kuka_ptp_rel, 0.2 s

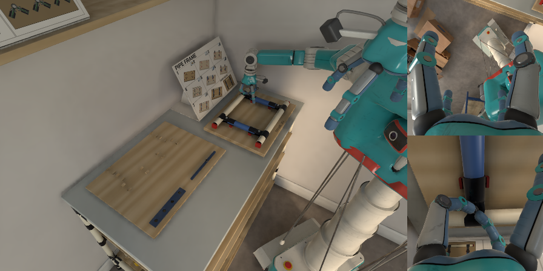R joints -39 55 39 74 69 -85 -29, 43 -747 851, -3 6 -100, 95 -31 -5, 5, tips 0 -9 111, 96 0 108, 0 8 110, -96 0 108. L joints 132 19 -76 42 -57 115 -31, 417 -17 1390, 0 0 -100, 0 -100 0, 126, tips 0 73 123, 73 0 123, 0 -73 123, -73 0 123. Torso joints 524. Base. Camera 770 129 1616, -33 -64 -70, -89 45 0

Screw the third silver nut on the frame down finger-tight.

R: PTP_REL {A1 -0.94, A2 0.67, A3 0.23, A4 0.79, A5 1.01, A6 -0.22, A7 -4.65}
R: GRIP(7.1)
L: PTP_REL {A1 -0.05, A2 0.15, A3 0.02, A4 0.20, A5 0.02, A6 -0.05, A7 0.05}
